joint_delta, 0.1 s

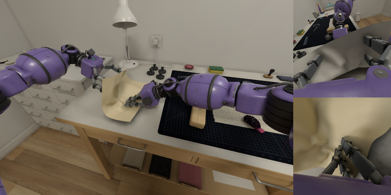R joints 110 37 -89 76 -38 28 26, 639 238 12, 1 85 -53, 0 -53 -85, 1. L joints 75 78 -39 65 -32 88 -88, 638 285 135, -1 -91 -42, -100 1 1, 128. Torso joints 393. Camera 197 22 429, 75 21 -63, 26 -96 0

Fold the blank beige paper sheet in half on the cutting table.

R501500498499499500501504 L534520462575453443544499
